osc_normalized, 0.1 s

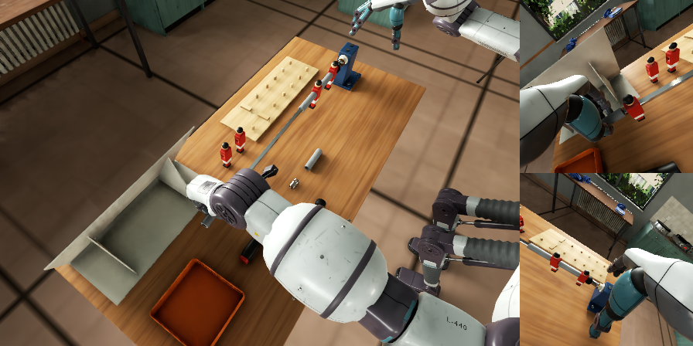R 690 -75 1064, 0 0 -100, 100 0 0, 119, tips 21 -14 152, 30 130 154, 6 130 155. L 778 647 937, 1 0 -100, -100 -1 -1, 14, tips 20 -38 153, 34 -74 154, 9 -73 155. Camera 502 851 1619, 30 -45 -84, -82 -57 1

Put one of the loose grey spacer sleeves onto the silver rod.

[0.000, 0.000, 0.000, 0.000, 0.000, 0.000, -1.00, 0.000, 0.000, 0.000, 0.000, 0.000, 0.000, 0.000, 0.000, 0.000, 0.000, -0.015, 0.000, 0.000, 0.000, 0.000, 1.00, 0.000, 0.000, 0.000, 0.000, 0.000, 0.000, 0.000, 0.000, 0.000]
